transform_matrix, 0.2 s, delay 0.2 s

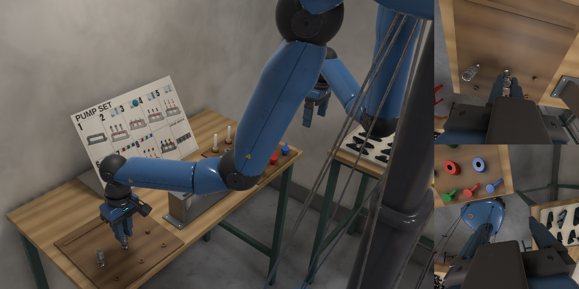R 300 -350 981, 0 0 -100, 0 -100 0, 94. L 452 393 864, 0 0 -100, 0 -100 0, 19. Base. Camera -261 859 1710, 53 -64 -55, -76 -65 2
right matrix: 1.000 0.000 0.000 0.300 0.000 -1.000 0.000 -0.350 0.000 0.000 -1.000 0.981; gripper: 0.094
left matrix: 1.000 -0.004 0.004 0.452 -0.004 -1.000 -0.001 0.393 0.004 0.001 -1.000 0.864; gripper: 0.019
base: 0.000 0.000 0.000

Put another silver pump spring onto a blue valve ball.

left matrix: 1.000 -0.004 0.003 0.452 -0.004 -1.000 -0.002 0.393 0.003 0.002 -1.000 0.917; gripper: 0.015
